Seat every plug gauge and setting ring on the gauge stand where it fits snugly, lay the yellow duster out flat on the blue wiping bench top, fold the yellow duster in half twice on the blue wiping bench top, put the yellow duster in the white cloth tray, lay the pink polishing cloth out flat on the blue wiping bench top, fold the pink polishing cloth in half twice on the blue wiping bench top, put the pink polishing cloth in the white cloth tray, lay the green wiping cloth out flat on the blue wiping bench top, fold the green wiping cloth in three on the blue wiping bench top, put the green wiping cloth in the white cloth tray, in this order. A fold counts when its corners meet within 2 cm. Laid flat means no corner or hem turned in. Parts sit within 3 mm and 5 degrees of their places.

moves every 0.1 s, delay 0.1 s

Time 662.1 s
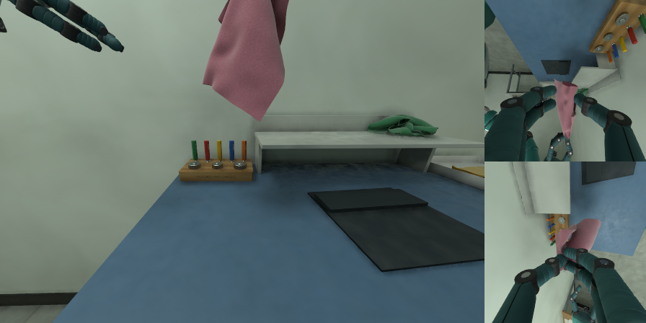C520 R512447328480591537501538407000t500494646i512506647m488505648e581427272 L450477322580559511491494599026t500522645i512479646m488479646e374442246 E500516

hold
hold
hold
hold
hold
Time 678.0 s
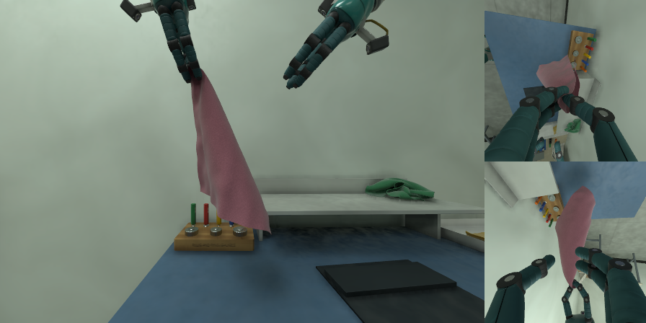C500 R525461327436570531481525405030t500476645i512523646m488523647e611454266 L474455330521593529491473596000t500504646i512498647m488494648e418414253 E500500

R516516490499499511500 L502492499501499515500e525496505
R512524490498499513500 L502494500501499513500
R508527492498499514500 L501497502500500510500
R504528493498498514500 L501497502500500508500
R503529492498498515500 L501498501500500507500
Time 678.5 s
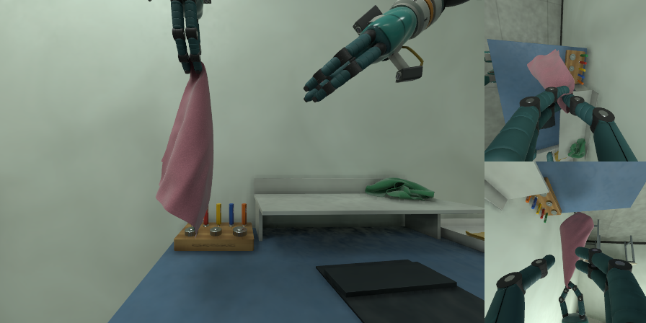C500 R532471322422556528478518404030t500476645i512523646m488523647e623463255 L474452331499595530497470595000t500504646i512498647m488494648e430411255 E500500

R502529492499499515500 L501497500501500507500
R502531491499499515500 L501497500501500507500
R502532491498498515500 L501498500500500507500
R502532493498498515500 L502499501500500506500
R502531493498499515500 L502498501500500506500
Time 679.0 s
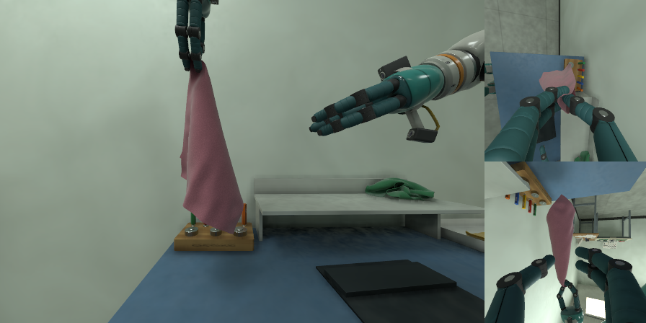C500 R533486317409533525477508403030t500476645i512523646m488523647e631477246 L474450331486594530501470595000t500504646i512498647m488494648e437411255 E500500

R503530492498499514500 L502497500500500507500
R503526492499499512500 L501497500501500506500
R503519494499499509500 L500498500501500504500
R501511496499499506500 L499499500500500503500
R500505499
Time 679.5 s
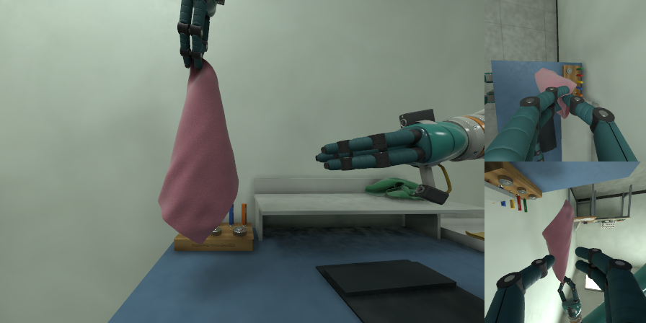C500 R534499314403513523477500403030t500476645i512523646m488523647e633496239 L475449331477592531504469595000t500504646i512498647m488494648e442411256 E500500

hold
L500500500
hold
hold
hold
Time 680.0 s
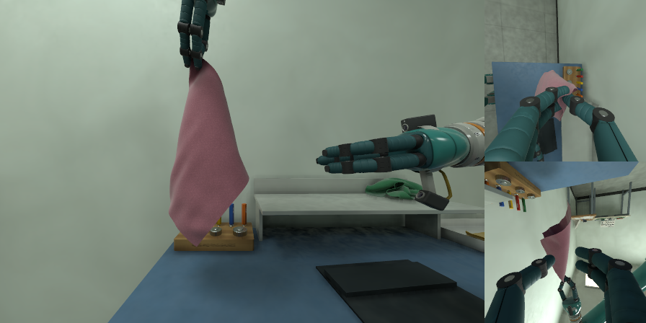C500 R534500314403512522478500403030t500476645i512523646m488523647e633498239 L475449331477592531504469595000t500504646i512498647m488494648e443411256 E500500

hold
hold
hold
hold
hold
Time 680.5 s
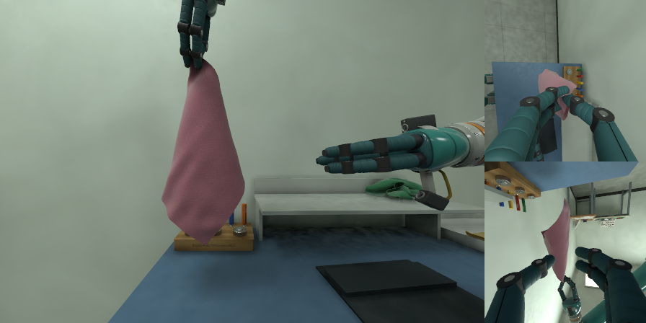C500 R534500314403512522478500403030t500476645i512523646m488523647e633498239 L475449331477592531504470595000t500504646i512498647m488494648e443411256 E500500

hold
hold
hold
hold
hold
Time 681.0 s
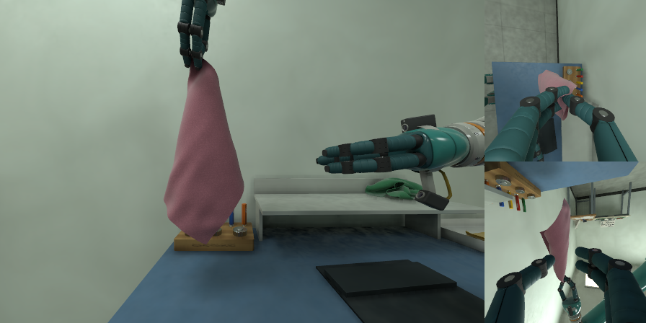C500 R534500314403512522478500403030t500476645i512523646m488523647e633498239 L475449331477592531504470595000t500504646i512498647m488494648e443411256 E500500

hold
hold
hold
hold
hold
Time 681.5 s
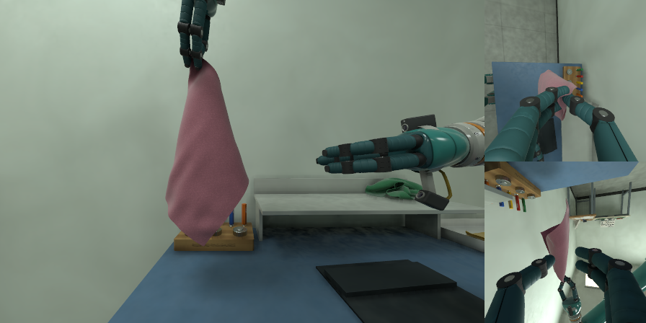C500 R534500314403512522478500403030t500476645i512523646m488523647e633498239 L475449331477592531504469595000t500504646i512498647m488494648e443411256 E500500

hold
hold
hold
hold
hold
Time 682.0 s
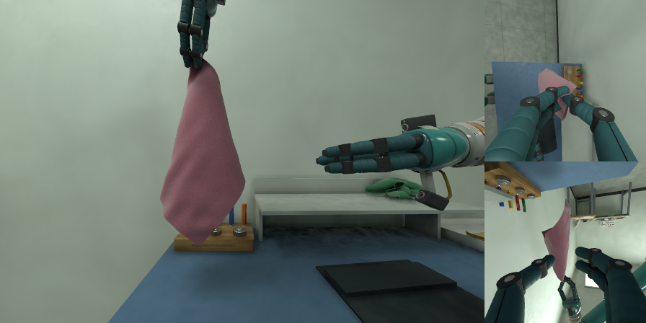C500 R534500314403512522478500403030t500476645i512523646m488523647e633498239 L475449331477592531504469595000t500504646i512498647m488494648e443411256 E500500

hold
hold
hold
hold
hold
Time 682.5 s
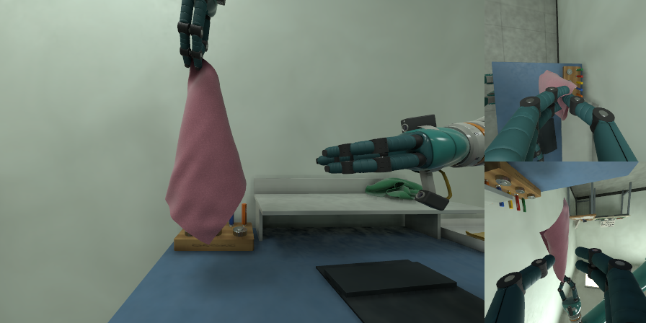C500 R534500314403512522478500403030t500476645i512523646m488523647e633498239 L475449331477592531504470595000t500504646i512498647m488494648e443411256 E500500

hold
hold
hold
hold
hold
